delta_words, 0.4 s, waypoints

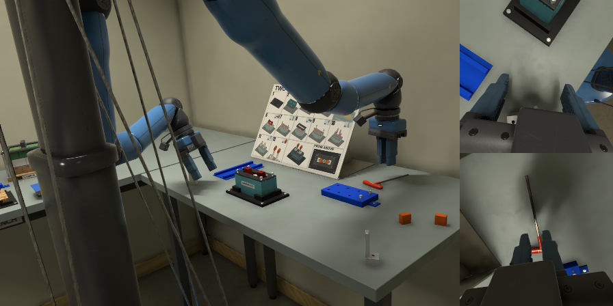R 418 370 1082, 0 100 0, 44 0 -90, 19. L -120 379 1174, 38 90 -22, -49 0 -87, 80. Base. Camera 1238, -3 27 96, 99 10 0

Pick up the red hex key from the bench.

R down 5 tipaway 0 L down 1 B500500500
